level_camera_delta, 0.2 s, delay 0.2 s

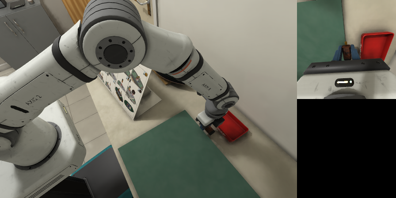R 190 617 269, -1 100 0, 87 1 50, 26. Base. Camera 675, -8 82 57, 99 10 0

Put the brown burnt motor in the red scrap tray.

R582490535500500499490 B500500500
